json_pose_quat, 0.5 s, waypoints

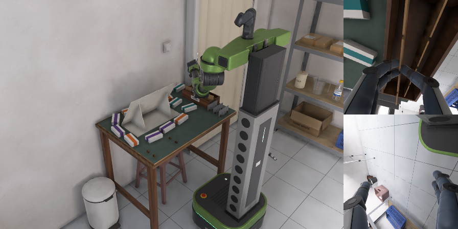R -98 -267 542, -64 -17 -75, 73 18 -66, 126, tips 0 -75 146, 12 74 147, -12 74 147. L 561 -196 904, -16 8 -98, 15 -98 -11, 0, tips 0 6 144, 12 -8 146, -12 -8 146. Base. Camera -975 1472 2168, 62 -56 -55, -67 -74 0
{"right": {"position": [-0.098, -0.267, 0.542], "rotation": [0.212, -0.576, -0.738, 0.280], "gripper": 0.126, "thumb": [0.000, -0.075, 0.146], "index": [0.012, 0.074, 0.147], "middle": [-0.012, 0.074, 0.147]}, "left": {"position": [0.561, -0.196, 0.904], "rotation": [0.049, -0.993, -0.078, 0.075], "gripper": 0.000, "thumb": [0.000, 0.006, 0.144], "index": [0.012, -0.008, 0.146], "middle": [-0.012, -0.008, 0.146]}, "base": [0.000, 0.000, 0.000]}

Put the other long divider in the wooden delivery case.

{"right": {"rotation": [0.211, -0.576, -0.738, 0.280]}, "left": {"position": [0.561, -0.197, 0.877], "rotation": [0.053, -0.996, -0.020, 0.073], "gripper": 0.001, "thumb": [0.000, -0.016, 0.132], "index": [0.012, 0.013, 0.134], "middle": [-0.012, 0.011, 0.136]}}
